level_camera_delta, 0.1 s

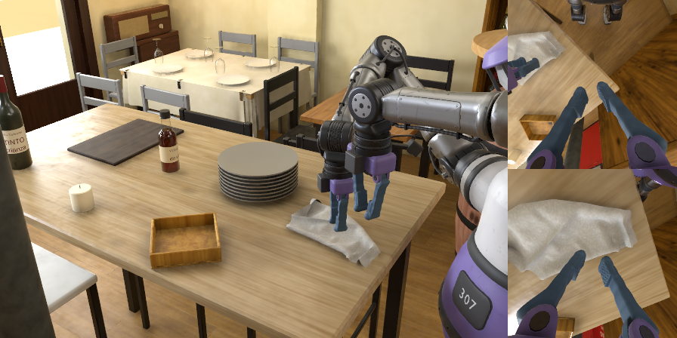R 179 644 1024, 3 100 -7, 14 -7 -99, 24. L 198 497 836, 0 100 -1, 43 -1 -90, 17. Camera 711, -1 44 90, 100 3 0

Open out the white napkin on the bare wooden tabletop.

R472497521506529501500 L500550527501492500500
